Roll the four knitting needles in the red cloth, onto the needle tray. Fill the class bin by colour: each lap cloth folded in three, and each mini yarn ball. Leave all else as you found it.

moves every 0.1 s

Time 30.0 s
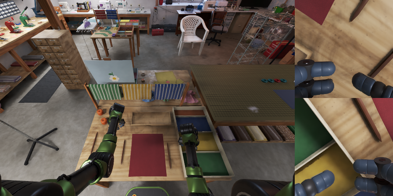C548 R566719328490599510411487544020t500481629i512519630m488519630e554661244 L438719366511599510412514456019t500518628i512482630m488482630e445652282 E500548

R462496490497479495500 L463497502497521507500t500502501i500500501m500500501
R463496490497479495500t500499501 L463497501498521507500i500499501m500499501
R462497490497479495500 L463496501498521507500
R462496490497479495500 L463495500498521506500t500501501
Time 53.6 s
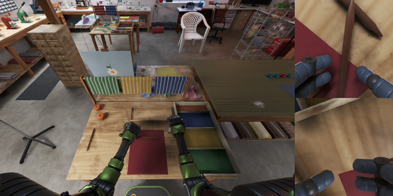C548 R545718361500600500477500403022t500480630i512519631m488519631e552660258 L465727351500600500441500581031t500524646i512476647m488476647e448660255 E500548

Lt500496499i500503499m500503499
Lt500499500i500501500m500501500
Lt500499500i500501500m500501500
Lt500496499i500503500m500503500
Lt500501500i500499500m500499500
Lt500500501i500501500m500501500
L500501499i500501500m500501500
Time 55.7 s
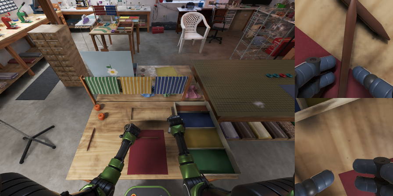C548 R545718361500600500477500403022t500480630i512519631m488519631e552660258 L465732351500600500442500582020t500519645i512482646m488482646e448660255 E500548

Lt500496500i500505500m500504500
Lt500496500i500505500m500504500
Lt500496500i500505500m500504500
Lt500496500i500505500m500504500
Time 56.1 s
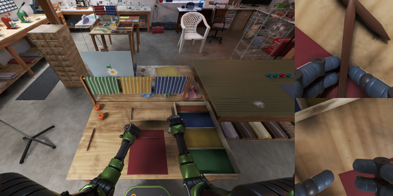C548 R545718361500600500477500403022t500480630i512519631m488519631e552660258 L465732350500600500442500582010t500514645i512487647m488487646e448660255 E500548

Lt500501500i500501500m500504500
Lt500498499i500502499m500501499
Lt500494498i500505498m500504498
Lt500491497i500507498m500505498
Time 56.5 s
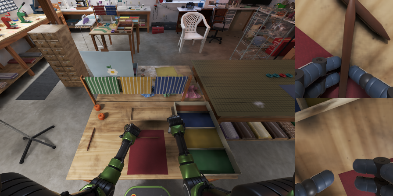C548 R545718361500600500477500403022t500480630i512519631m488519631e552660258 L465732350500600500442500582009t500514645i512488647m488488646e448660255 E500548

hold
hold
L500497499
L500494500
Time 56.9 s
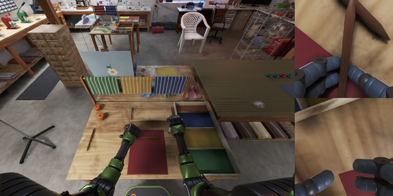C548 R545718361500600500477500403022t500480630i512519631m488519631e552660258 L465732350500600500442500582007t500513645i512489647m488488646e448660255 E500548

L500491499
L500488499
L500486499
L500486499
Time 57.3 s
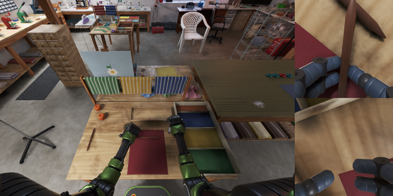C548 R545718361500600500477500403022t500480630i512519631m488519631e552660258 L465729350500600500442500582007t500513645i512489647m488488646e448660255 E500548

L500488499
L500491499
L500494499
hold
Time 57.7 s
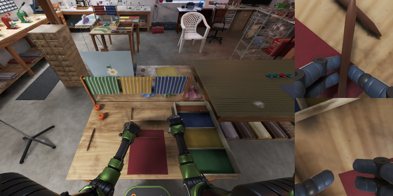C548 R545718361500600500477500403022t500480630i512519631m488519631e552660258 L465726351500600500442500582007t500513645i512489647m488488646e448660254 E500548

hold
L500499499
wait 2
L505499498501503500500
L510499498501506500500
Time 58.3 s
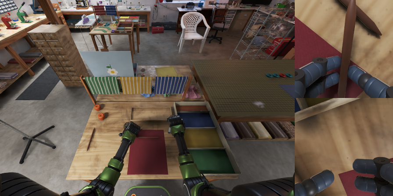C548 R545718361500600500477500403022t500480630i512519631m488519631e552660258 L466725350500600501443500582007t500513645i512489647m488488646e448660254 E500548

L518498497500510500500
L523498496500513500500
L527498496500515500500
L528498495500515500500
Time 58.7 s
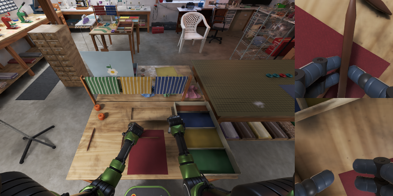C548 R545718361500600500477500403022t500480630i512519631m488519631e552660258 L473725349500600501456499590007t500513645i512489647m488488646e448661254 E500548

L529497495500515500500
L529497495500516500500
L529498495500516500500
L529498495500516500500
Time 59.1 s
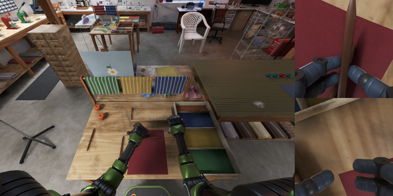C548 R545718361500600500477500403022t500480630i512519631m488519631e552660258 L483724348500600500473499596007t500513645i512489647m488488646e449660254 E500548

L528499495500516499500
L527499495500516499500
L528503496500516499500
L528506496501514500500
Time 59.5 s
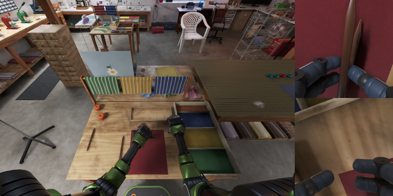C548 R545718361500600500477500403022t500480630i512519631m488519631e552660258 L493725347500600500492500600007t500513645i512489647m488488646e451660254 E500548

L522510497501511500500
L514511498
L506510498
L502507499
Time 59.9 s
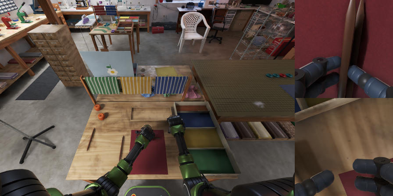C548 R545718361500600500477500403022t500480630i512519631m488519631e552660258 L498728346500600501499499600007t500513645i512489647m488488646e452660256 E500548

L500504499
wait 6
L499499499
hold
hold
L499500500t500496499i500503499m500503499
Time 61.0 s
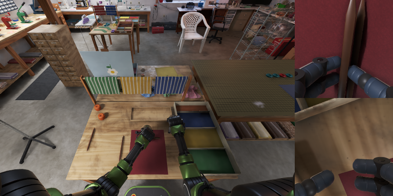C548 R545718361500600500477500403022t500480630i512519631m488519631e552660258 L498729346500600501499499600007t500513645i512489647m488488646e452660256 E500548

L500501500t500500501i500501500m500501500
Lt500502500i500498500m500498500
Lt500503500i500497500m500497500
Lt500504499i500496500m500496500
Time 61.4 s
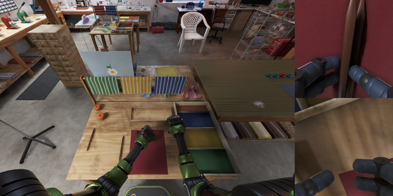C548 R545718361500600500477500403022t500480630i512519631m488519631e552660258 L498730347500600501499499600012t500516646i512487647m488486647e452660256 E500548

Lt500505500i500494500m500495500
Lt500503500
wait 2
Li500500499
hold
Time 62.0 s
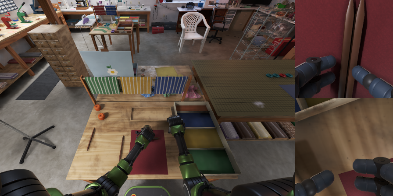C548 R545718361500600500477500403022t500480630i512519631m488519631e552660258 L498730347500600501499499600020t500519646i512482647m488482647e452660256 E500548

hold
L494492497499497500500t500502500i500499500m500499500
L487485495499493500500
L479481493499488499500
L475482491500484499500
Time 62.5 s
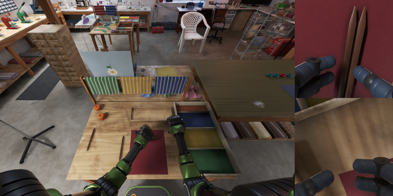C548 R545718361499600500477500403022t500480630i512519631m488519631e552660258 L494726345500600500493500600023t500521646i512481646m488481647e451660254 E500548

L474487491500481500500
L476492491500479500500
L477496492499478501500
L478498492500477500500
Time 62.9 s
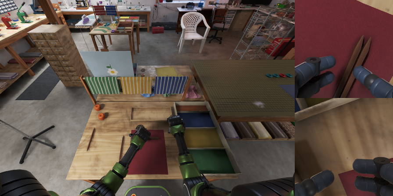C548 R545718361500600500477500403022t500480630i512519631m488519631e552660258 L486723343501600500470500595023t500521646i512481646m488481647e448661251 E500548

L477499492500477501500
L476499491500478501500
L476499491500478501500
L476499491500478500500
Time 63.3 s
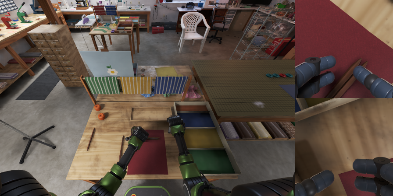C548 R545718361500600500477500403022t500480630i512519631m488519631e552660258 L478722340500600500446500584023t500521646i512481646m488481647e447661249 E500548

L477499491500478500500
L477499491500478500500
L477499491499478501500
L477499491499478501500
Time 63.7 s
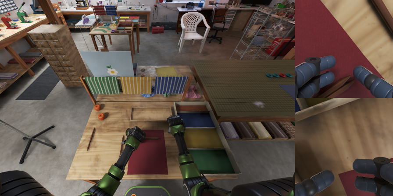C548 R545718361500600500477500403022t500480630i512519631m488519631e552660258 L470722337501600500426500567023t500521646i512481646m488481647e446661247 E500548

L476499491500478501500
L476499491500478500500
L476499491500478500500
L476499491500478500500
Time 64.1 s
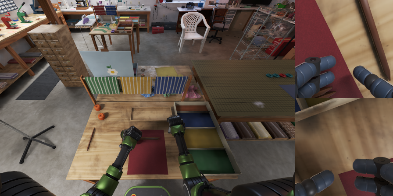C548 R545718361500600500477500403022t500480630i512519631m488519631e552660258 L462722335500600500411500546023t500521646i512481646m488481647e445661246 E500548

L478499492500478501500
L479501492500478501500
L477504492500478500500
L475508491500478500500
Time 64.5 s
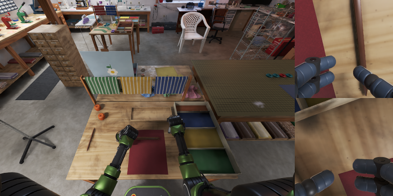C548 R545718361500600500477500403022t500480630i512519631m488519631e552660258 L455723332500600501402500522023t500521646i512481646m488481647e445661246 E500548

L477510492499481500500
L482511493499485501500
L489508496
L495504497500496500500
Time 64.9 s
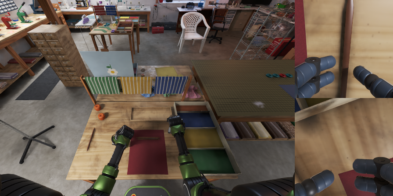C548 R545718361500600500477500403022t500480630i512519631m488519631e552660258 L448726330500600500400500503023t500521646i512481646m488481647e444661246 E500548

L498501499
hold
hold
L500502499
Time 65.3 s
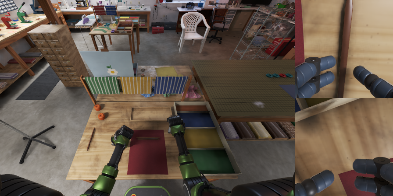C548 R545718361500600500477500403022t500480630i512519631m488519631e552660258 L448727330500600500400500502023t500521646i512481646m488481647e444661246 E500548

L500504499
L500507498
L500510498
L499512498501499501500
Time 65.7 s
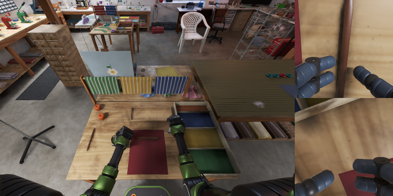C548 R545718361500600500477500403022t500480630i512519631m488519631e552660258 L448729330500600500400500502023t500521646i512481646m488481647e444661246 E500548

L499512498
L499510498
L500507498
L500504498
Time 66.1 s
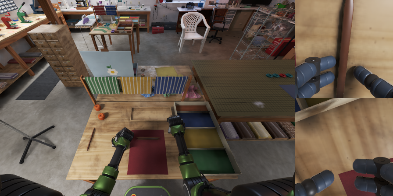C548 R545718361500600500477500403022t500480630i512519631m488519631e552660258 L447733329499600501400499501023t500521646i512481646m488481647e444661246 E500548

L500502499
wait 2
Lt500496500i500504500m500504500
Lt500495500m500505500
Li500505500
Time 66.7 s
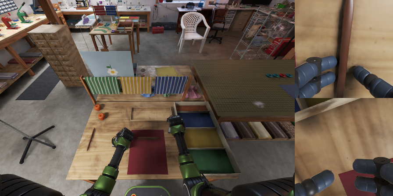C548 R545718361500600500477500403022t500480630i512519631m488519631e552660258 L447733329499600501400499501019t500519646i512483646m488483647e444661246 E500548

Lt500495500i500505500m500505500
Lt500495500i500505500m500505500
Lt500495500i500505500m500505500
Lt500495500i500505500m500505500
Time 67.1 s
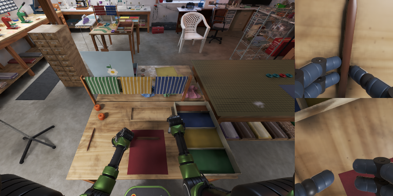C548 R545718361500600500477500403022t500480630i512519631m488519631e552660258 L447733329499600501400499501010t500515646i512488647m488488647e444661246 E500548

Lt500499500i500501500m500501500
Lt500496498i500502499m500502499
L500500499t500493497i500504498m500505498
L500498499t500491496i500505497m500505497
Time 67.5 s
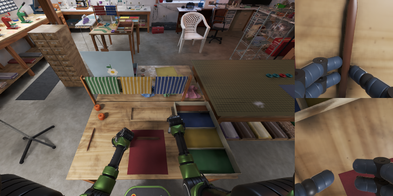C548 R545718361500600500477500403022t500480630i512519631m488519631e552660258 L447733329499600501400499501008t500514645i512489647m488489647e444661246 E500548

L500493499i500506498m500506498
L500488498
L500485498t500493498m500506498
L500484498
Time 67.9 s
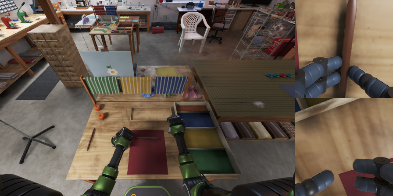C548 R545718361500600500477500403022t500480630i512519631m488519631e552660258 L447730329499600501400499501007t500513645i512489647m488489647e444661245 E500548

L500485499
L500488500
L500492500
hold
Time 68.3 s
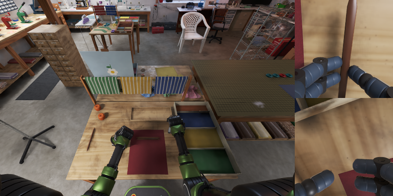C548 R545718361500600500477500403022t500480630i512519631m488519631e552660258 L447726329499600501400499501007t500513645i512489647m488489647e444661245 E500548

hold
L500499499
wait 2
L503497500500503500500
L508495502500507500500
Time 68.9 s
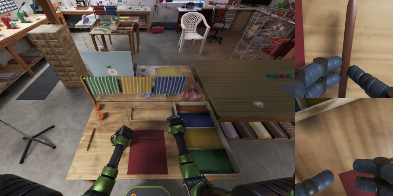C548 R545718361500600500477500403022t500480630i512519631m488519631e552660258 L447725329499600501400499502007t500513645i512489647m488489647e444661245 E500548

L516493505500512500500
L522492508500515500500
L523493508500518500500
L521495507500519499500
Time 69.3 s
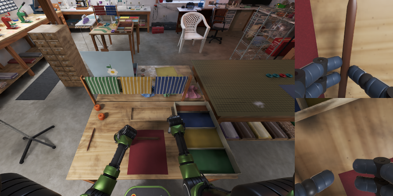C548 R545718361500600500477500403022t500480630i512519631m488519631e552660258 L454723332499600500402499518007t500513645i512489647m488489647e445661246 E500548

L520497507500519499500
L520498507500519499500
L520499507500519500500
L520499507501519500500
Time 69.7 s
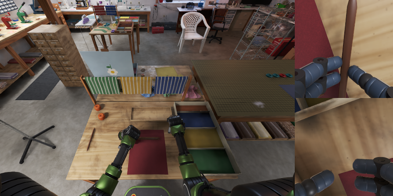C548 R545718361500600500477500403022t500480630i512519631m488519631e552660258 L460722334500600500408500539007t500513645i512489647m488489647e445661247 E500548

L521499507501519500500
L521500507501519500500
L522500507500519500500
L522500507500519500500
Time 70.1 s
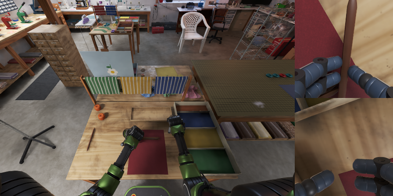C548 R545718361500600500477500403022t500480630i512519631m488519631e552660258 L467722337499600501419499558007t500513645i512489647m488489647e446661248 E500548

L522499507500519499500
L522499507500518499500
L521499507500518499500
L521499507500519500500
